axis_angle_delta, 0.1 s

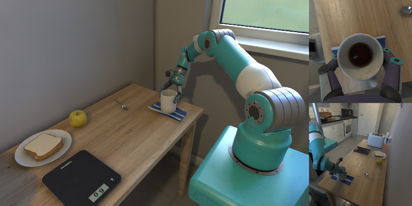R 490 -197 81, 9 56 -82, 99 -17 0, 69, tips 0 -43 122, 10 40 123, -10 41 123. Camera 58 492 564, 51 -67 -54, -80 -60 0

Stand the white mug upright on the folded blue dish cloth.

position: 0.0 0.0 -0.6; rotation: -0.91 -0.34 -0.24 0.2; gripper: 5.4; thumb: 0.0 3.9 -0.9; index: 0.0 -3.3 -0.6; middle: 0.0 -3.3 -0.6
